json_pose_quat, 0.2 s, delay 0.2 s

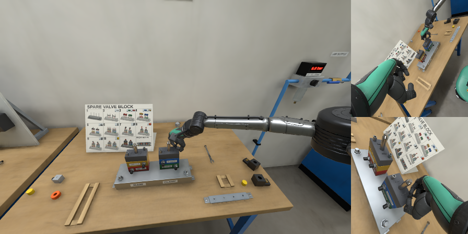R 543 -67 160, -1 -1 -100, 83 55 -2, 4, tips 17 34 106, 18 61 108, 6 44 74, -10 40 65, -21 39 59. L 270 328 446, 0 0 -100, -86 51 0, 12, tips 17 -28 106, 17 -67 108, 6 -44 74, -10 -40 66, -21 -39 59. Base. Camera 114 -11 600, 85 -10 -52, -11 -99 1
{"right": {"position": [0.543, -0.067, 0.160], "rotation": [0.002, -0.474, -0.881, 0.009], "gripper": 0.004, "thumb": [0.017, 0.034, 0.106], "index": [0.018, 0.061, 0.108], "middle": [0.006, 0.044, 0.074], "ring": [-0.010, 0.040, 0.065], "little": [-0.021, 0.039, 0.059]}, "left": {"position": [0.270, 0.328, 0.446], "rotation": [0.001, 0.497, -0.868, 0.001], "gripper": 0.012, "thumb": [0.017, -0.028, 0.106], "index": [0.017, -0.067, 0.108], "middle": [0.006, -0.044, 0.074], "ring": [-0.010, -0.040, 0.066], "little": [-0.021, -0.039, 0.059]}, "base": [0.000, 0.000, 0.000]}

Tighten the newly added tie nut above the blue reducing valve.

{"right": {"position": [0.547, -0.066, 0.161], "rotation": [0.002, -0.212, -0.977, 0.004], "gripper": 0.002, "thumb": [0.018, 0.033, 0.106], "index": [0.018, 0.058, 0.107], "middle": [0.006, 0.044, 0.075], "ring": [-0.010, 0.040, 0.066], "little": [-0.021, 0.040, 0.059]}, "left": {"position": [0.270, 0.329, 0.446], "index": [0.017, -0.066, 0.108], "middle": [0.006, -0.044, 0.075], "ring": [-0.010, -0.040, 0.065]}}
